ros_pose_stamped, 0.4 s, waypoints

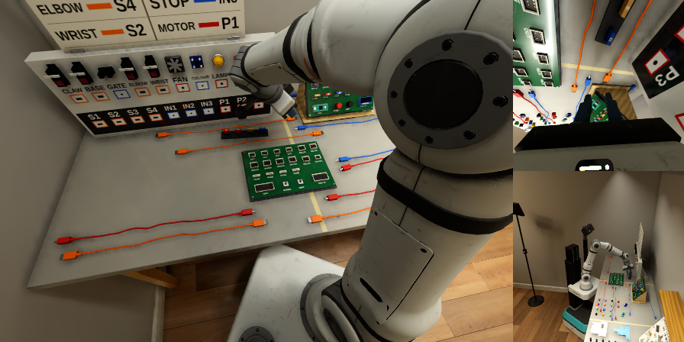R 487 263 87, 54 -31 -78, 59 80 9, 25. Base. Head 21 56. Camera -10 176 498, 52 20 -83, 36 -93 0
pose: {position: {x: 0.4874, y: 0.2634, z: 0.0872}, orientation: {x: 0.308, y: 0.892, z: -0.062, w: 0.326}}
gripper: {position: 0.0251}
base: {forward: 0.0000, left: 0.0000, turn_left: 0.000}
head: {pan: 0.365, tilt: 0.976}

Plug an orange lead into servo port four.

pose: {position: {x: 0.5210, y: 0.2586, z: 0.0660}, orientation: {x: 0.311, y: 0.890, z: -0.061, w: 0.326}}
gripper: {position: 0.0481}
base: {forward: 0.0002, left: 0.0000, turn_left: 0.000}
head: {pan: 0.364, tilt: 0.976}
